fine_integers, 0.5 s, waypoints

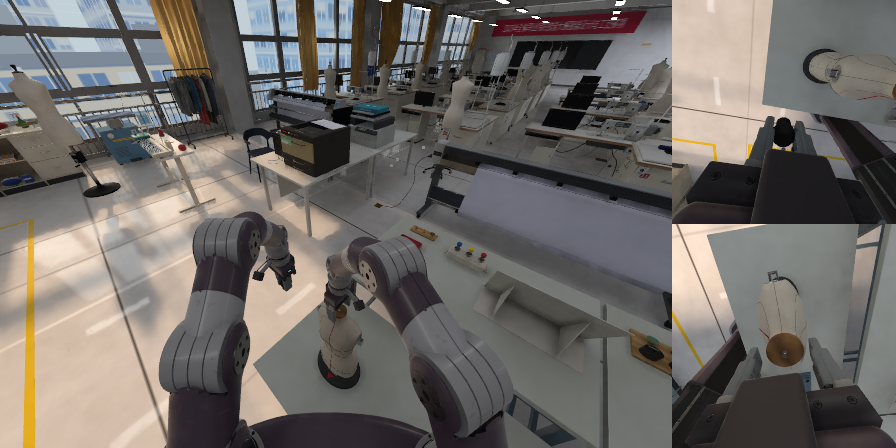R 455 2 475, 0 -1 -100, 78 -63 0, 68. L 522 197 520, 0 0 -100, -67 -75 0, 28. Base. Camera 31 3 1176, 79 2 -62, 3 -100 0
45464,233,47484,28278,13560,-56,6813,52222,19742,52006,-29309,11201,22,2777,0,0,0

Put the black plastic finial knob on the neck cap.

45137,-1038,51652,28669,12986,-76,6813,52195,19764,52022,-29305,11200,22,1875,4,-6,4
